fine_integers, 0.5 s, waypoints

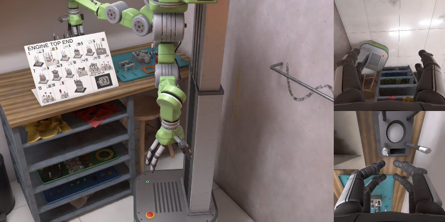R 520 -547 986, 1 -4 -100, 49 -87 4, 16, tips 18 -16 146, 18 16 146, -18 16 147, -18 -15 146. L 96 468 924, 0 0 -100, 93 37 0, 126, tips 18 74 147, 18 -74 147, -18 -74 147, -18 74 147. Base. Camera 225 1472 1782, -10 -84 -54, -99 10 2
51982,-54709,98575,30032,7889,-13,1626,1820,-1606,14632,1842,1620,14642,-1842,1612,14673,-1842,-1541,14613,9616,46802,92434,17597,26002,9,12610,1842,7399,14658,1842,-7408,14653,-1842,-7409,14653,-1842,7406,14654,0,0,0

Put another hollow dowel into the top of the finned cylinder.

36217,-49151,90705,30771,9190,7599,2055,1820,-1806,14632,1842,1820,14642,-1842,1812,14673,-1842,-1841,14613,9562,46821,92428,17593,25997,13,12610,1842,7401,14657,1842,-7408,14653,-1842,-7408,14653,-1842,7409,14653,-3,5,2
